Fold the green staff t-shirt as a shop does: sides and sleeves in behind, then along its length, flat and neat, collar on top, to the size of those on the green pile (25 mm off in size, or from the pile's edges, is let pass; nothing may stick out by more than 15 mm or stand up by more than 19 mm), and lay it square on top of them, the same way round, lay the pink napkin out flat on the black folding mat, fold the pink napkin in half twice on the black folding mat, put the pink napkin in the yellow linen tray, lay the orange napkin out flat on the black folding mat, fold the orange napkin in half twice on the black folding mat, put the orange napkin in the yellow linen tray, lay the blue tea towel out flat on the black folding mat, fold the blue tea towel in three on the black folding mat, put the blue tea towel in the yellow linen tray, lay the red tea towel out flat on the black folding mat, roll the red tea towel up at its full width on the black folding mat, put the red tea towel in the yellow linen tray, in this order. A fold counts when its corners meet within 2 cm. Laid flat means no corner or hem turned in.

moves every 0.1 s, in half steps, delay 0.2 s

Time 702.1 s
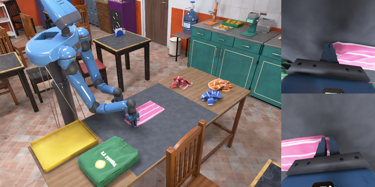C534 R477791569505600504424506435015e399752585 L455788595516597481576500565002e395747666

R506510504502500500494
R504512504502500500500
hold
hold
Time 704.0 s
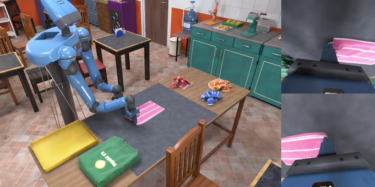C534 R480782571512599503425511435002e400752586 L456781596520596480576498565002e395747667

R500492502 L500490502
hold
R500498500
hold
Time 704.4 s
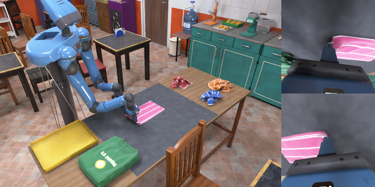C534 R480779572516599502425513435002e399752586 L457778597522595479576497565002e395748668

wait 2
L500500500
R504494504500500496500 L506494504500500498500
R512486510500502492500 L514484512498500496500
R524474520498502492500 L524474522496502496500
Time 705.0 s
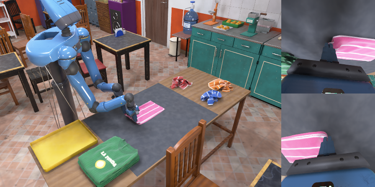C534 R480779572516599502425514436002e399752586 L457778597523595479576497565002e395747667

R534464531498500492500 L535464535496502496500
R541460539498500490500 L543460543496500494500
R543462541498502490500 L545462543498500494500
R543468541498502492500 L545468541498500496500
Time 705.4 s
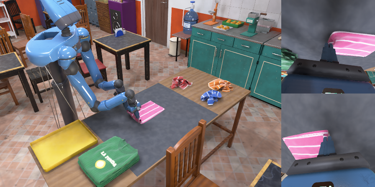C534 R486772577522597501425518436002e402751587 L464771603526594476576496565002e397748669

R543476539500502494500 L545476541
R545482541498500494500 L545484541
R547484543498500494500 L547486543
R549486545498502496500 L549488543498500502500
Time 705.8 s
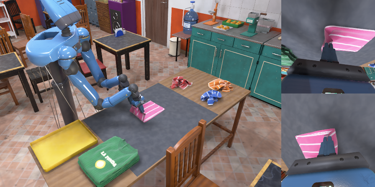C534 R496766586528596499425521437002e409748590 L474765612528593475576495565002e402747672

R549490543498502496500 L551492541
R547496541 L549498541500500502500
R547500541 L545502543500498506500
R545504541502498498500 L543508543500498508500
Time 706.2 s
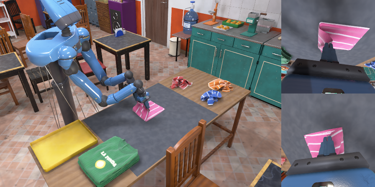C534 R507764595530595497426522437002e417744594 L485763621527593474576497565002e408744674

R545510539 L545510541502500508500
R545514539502500498500 L543516541502500508500
R541516539504500498500 L543518539500500508500
R537520537 L539520537500500508500
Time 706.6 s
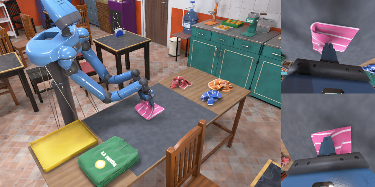C534 R518765604531595498426523437002e424738598 L496765630521594474576501565002e415741677

R535524533502500500500 L535522533500500508500
R534528529502500502500 L534526531500500510500
R532530527 L532532529498500510500
R528532524502498502500 L528534526498500510500
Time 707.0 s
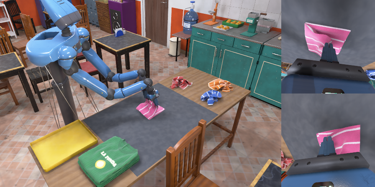C534 R526771612530595500426523437002e430732601 L504770638514596474576506565002e423736679

R522530522 L524532522498502510500
R518528520502500502500 L520532518500502510500
R516530518502500502500 L518532516502500508500
R514530514502498502500 L516532514502500506500
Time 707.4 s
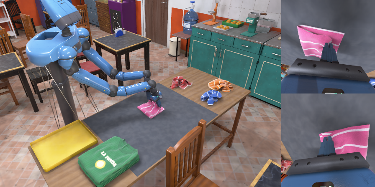C534 R532778617528596501426523437002e436726603 L510778643506596473576513564002e430731682

R514530512 L514532514504500504500
R512526510502500500500 L512526512504500504500
R508520508504500502500 L508518508502500506500
R504512504 L504512504502502506500
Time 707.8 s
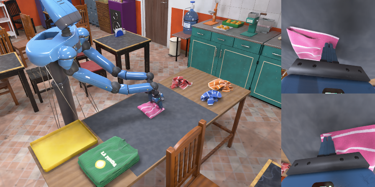C534 R536785620527596502426522436002e441719605 L514785646501597475575516564002e435725682

hold
hold
hold
R502500502 L496500504500500498500
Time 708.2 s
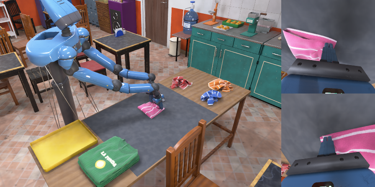C534 R537787621526597504426522437002e444715606 L515787647498597476575517564002e439720682

R504502502500500498500 L494500508502500498500
R506500504 L494500510502500498500
R506500504 L494498512502500498500
R506498504502500498500 L492500512
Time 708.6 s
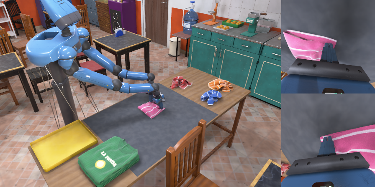C534 R537787621526596504426523437002e444714606 L514787648499597477575516564002e438722682

R506500502502500498515 L494500510502500500515
R506500498500500498507 L494502508502500500507
hold
hold
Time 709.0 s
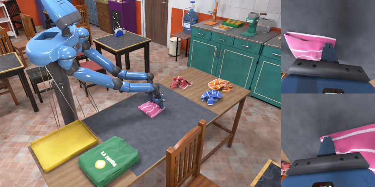C534 R538787623526596505426524437002e445712606 L513787650501597477575514564002e435725683

R500498500
hold
hold
hold
